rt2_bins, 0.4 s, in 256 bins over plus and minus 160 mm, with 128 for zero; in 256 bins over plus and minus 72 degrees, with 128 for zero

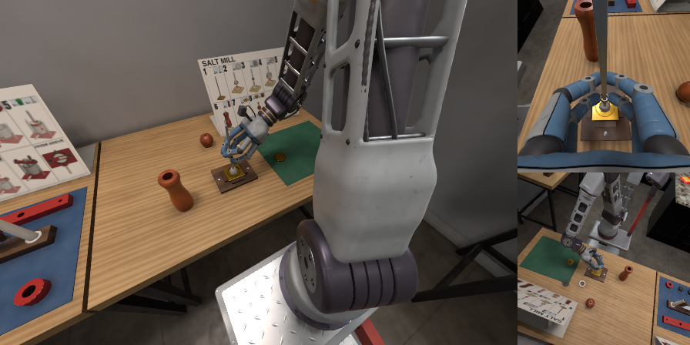R 694 44 108, 0 82 -57, 100 0 0, 0, tips 18 -7 146, 18 6 146, -18 13 147, -18 -12 147. Camera 299 153 483, 57 -31 -76, -48 -88 0

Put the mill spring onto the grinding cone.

0 128 128 120 128 128 128 255 128 128 128 128 128 128 128 128 128 128 128 128
